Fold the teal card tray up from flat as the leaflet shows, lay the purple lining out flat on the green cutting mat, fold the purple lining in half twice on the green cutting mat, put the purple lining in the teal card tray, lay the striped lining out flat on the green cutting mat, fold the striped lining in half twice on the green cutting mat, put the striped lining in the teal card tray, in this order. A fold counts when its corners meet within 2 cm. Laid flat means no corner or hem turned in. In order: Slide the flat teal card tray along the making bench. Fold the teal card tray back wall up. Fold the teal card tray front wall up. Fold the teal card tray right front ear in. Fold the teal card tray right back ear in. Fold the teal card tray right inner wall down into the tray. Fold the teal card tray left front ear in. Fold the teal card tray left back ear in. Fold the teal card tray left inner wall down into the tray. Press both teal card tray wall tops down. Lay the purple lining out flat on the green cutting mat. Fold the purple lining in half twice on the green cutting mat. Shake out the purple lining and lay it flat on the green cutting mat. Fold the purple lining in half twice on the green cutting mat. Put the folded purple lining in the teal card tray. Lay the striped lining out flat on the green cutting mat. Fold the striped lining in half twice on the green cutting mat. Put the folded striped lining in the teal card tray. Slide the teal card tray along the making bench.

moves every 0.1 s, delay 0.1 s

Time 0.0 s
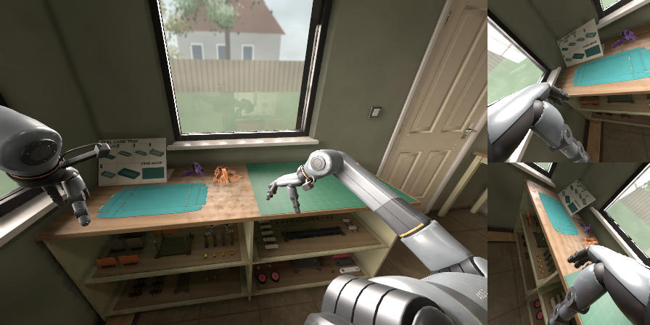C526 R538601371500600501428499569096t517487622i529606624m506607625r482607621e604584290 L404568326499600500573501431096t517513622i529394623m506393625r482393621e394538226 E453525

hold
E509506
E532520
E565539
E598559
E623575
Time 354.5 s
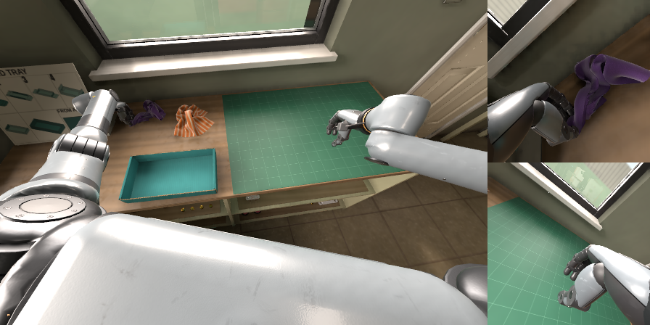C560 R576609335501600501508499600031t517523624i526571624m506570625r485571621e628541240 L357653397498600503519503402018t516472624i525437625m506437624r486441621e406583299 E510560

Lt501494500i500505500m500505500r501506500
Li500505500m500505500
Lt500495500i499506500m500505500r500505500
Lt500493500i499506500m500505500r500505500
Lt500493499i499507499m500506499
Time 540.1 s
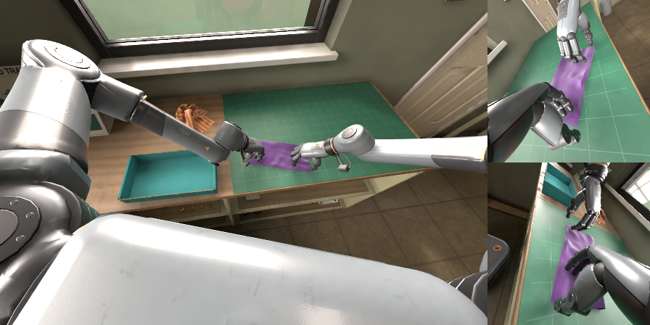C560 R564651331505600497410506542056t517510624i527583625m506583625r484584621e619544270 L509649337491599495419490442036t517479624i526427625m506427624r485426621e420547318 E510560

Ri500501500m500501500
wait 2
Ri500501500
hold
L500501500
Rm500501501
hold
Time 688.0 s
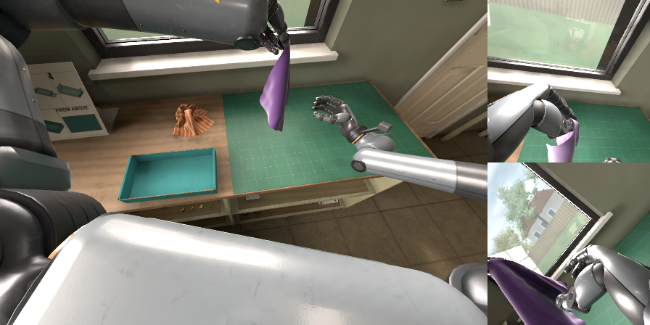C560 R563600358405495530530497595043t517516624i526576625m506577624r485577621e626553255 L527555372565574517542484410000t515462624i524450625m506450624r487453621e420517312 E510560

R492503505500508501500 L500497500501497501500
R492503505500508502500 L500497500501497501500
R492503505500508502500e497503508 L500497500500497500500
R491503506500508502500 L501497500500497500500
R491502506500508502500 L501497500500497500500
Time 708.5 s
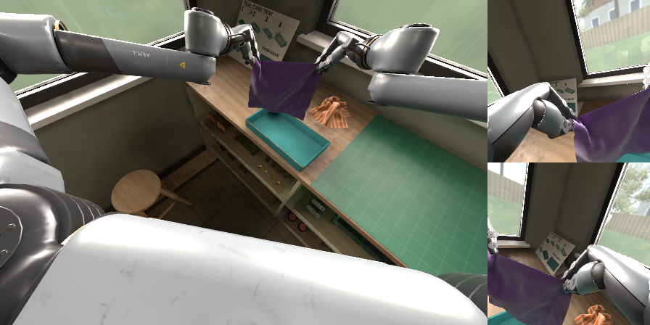C560 R560574375464585539517465592000t515539625i524552625m506552627r487548621e620527262 L509574386546586524485534407000t515462624i524450625m506450625r487453621e404528304 E510560

R501499498 B498500424
B498500421
B499500420
L500500500 B499500420
B498500423
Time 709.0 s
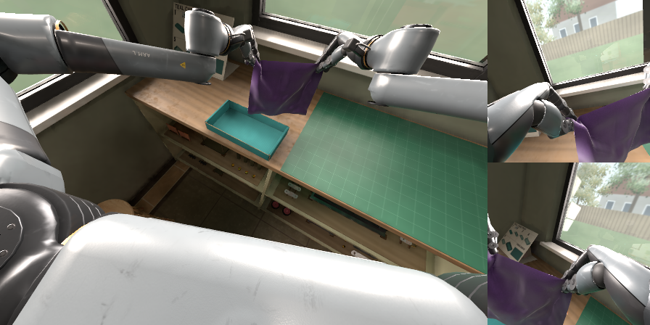C560 R560573375464585539517465592000t515539625i524552625m506552627r487548621e620527263 L509574386546586524485534407000t515462624i524451625m506450625r487453621e403528304 E510560

B498500427
B499500433
L499499499 B499500440
B499500449
R498500501 B499500458
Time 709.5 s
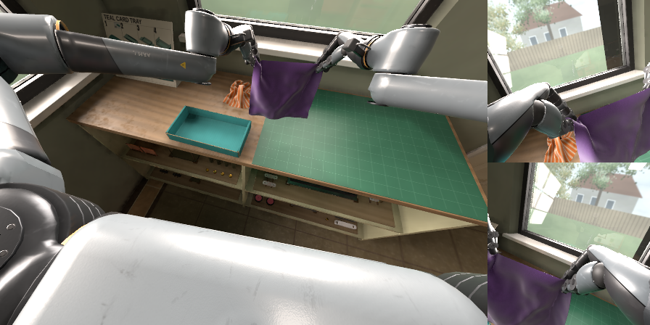C560 R560574375463585539517465592000t515539625i524552625m506552627r487548621e621527259 L509574386546586524484534407000t515462624i524451625m506450625r487453621e405528307 E510560

L497500500 B499500468
B499500479
R499499500 B500500490
R498499500 L498500500
R498500501
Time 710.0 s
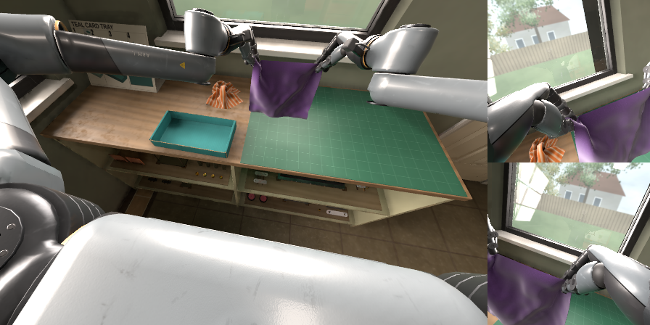C560 R559573376464585539517465592000t515539625i524552625m506552627r487548621e621527260 L509574386546586524485534407000t515461624i524451625m506450625r487453621e405528307 E510560

hold
hold
hold
hold
hold
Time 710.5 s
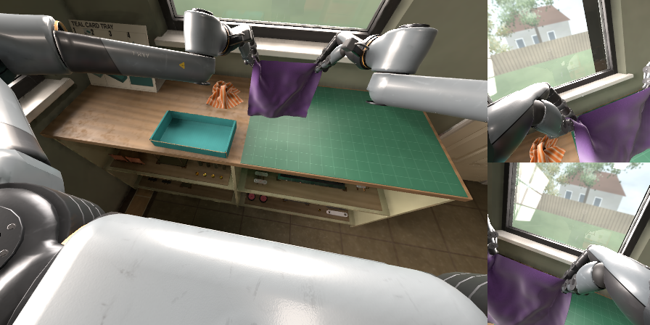C560 R559574376464585539517465592000t515539625i524552625m506552627r487548621e621527260 L509574386546586524485534407000t515461624i524451625m506450625r487453621e405528307 E510560

hold
hold
hold
hold
hold
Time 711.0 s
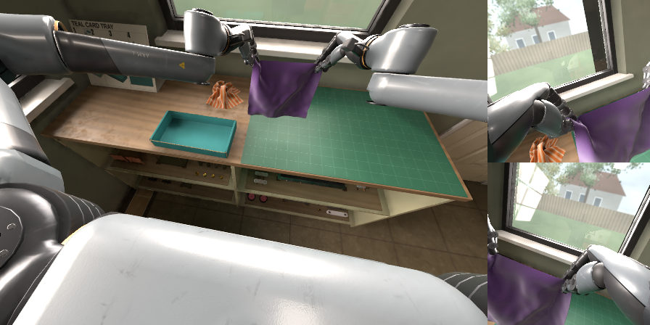C560 R559574376464585539517465592000t515539625i524552625m506552627r487548621e621527260 L509574386546586524485534407000t515461624i524451625m506450625r487453621e405528307 E510560

hold
hold
hold
hold
R500500500 L500500500
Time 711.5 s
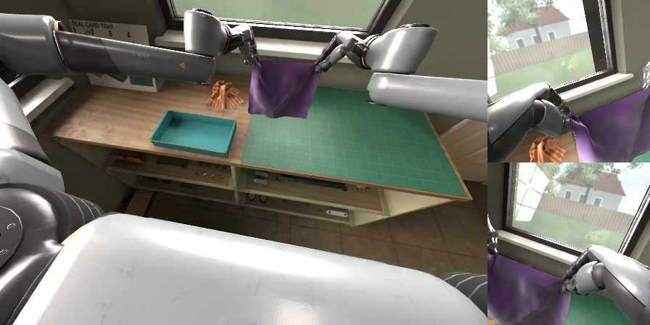C560 R559574376464585539517465592000t515539625i524552625m506552627r487548621e621527260 L509574386546586524485534407000t515461624i524451625m506450625r487453621e405528307 E510560

R502501503 L502501503
R504502507 L504502507
R506503509 L506503509
R507504511500500499500 L507503510501500501500
R508504512 L507503512
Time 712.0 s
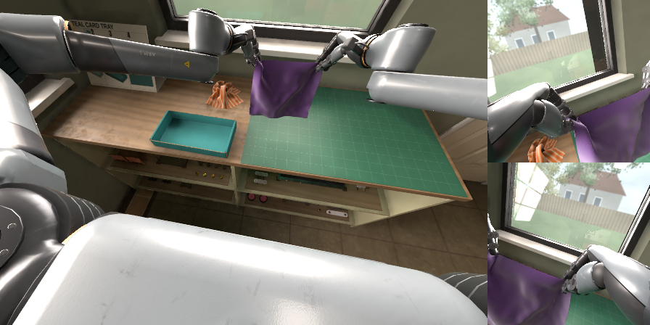C560 R562575379464585539517465592000t515539625i524552625m506552627r487548621e620528262 L511575389545586524484535408000t515461624i524451625m506450625r487453621e408529309 E510560

R507503512501501499500 L508504512501499501500
R508504513501501499500 L509504513
R509504515 L510504514501500501500
R509505516500500499500 L510504515501500501500
R509505515501500499500 L509504515
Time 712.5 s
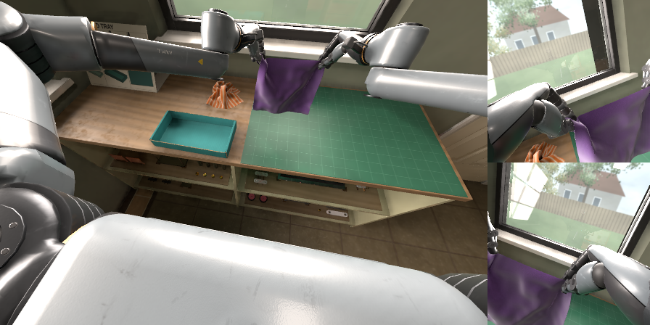C560 R565577386466585539517464592000t515539625i524552625m506552627r487548621e619529265 L516577396544586526484536408000t514461624i524451625m506450625r487453621e414531313 E510560

R509504515501500499500 L509504515502499500500e514503508
R509504515501500498500 L509503514
R509504515 L509504514501500501500
R509505514500501499500 L509505514501500501500
R508505513 L509506513501499501500
